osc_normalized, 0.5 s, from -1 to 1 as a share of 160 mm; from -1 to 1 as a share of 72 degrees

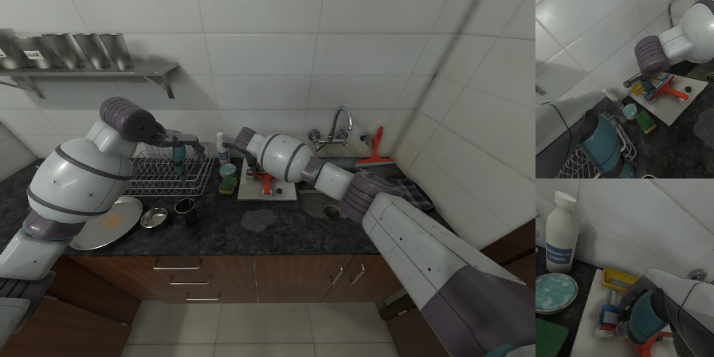R 888 64 75, 0 1 -100, 94 -33 -1, 18, tips 21 39 153, 34 77 155, 9 78 154. L 688 273 244, 0 0 -100, -97 26 0, 86, tips 21 -5 153, 30 -111 155, 6 -112 154. Base. Head 0 42. Camera 181 1 644, 74 0 -67, 0 -100 0

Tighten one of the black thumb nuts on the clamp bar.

[-0.008, -0.004, 0.000, -0.003, -0.003, 0.326, 0.59, -0.007, -0.055, 0.004, 0.001, 0.042, 0.002, 0.000, 0.035, 0.002, 0.002, 0.001, 0.001, 0.000, 0.000, 0.000, -0.45, 0.000, 0.000, 0.000, 0.000, 0.000, 0.000, 0.000, 0.000, 0.000, 0.000, 0.000, 0.000, 0.000, 0.000]
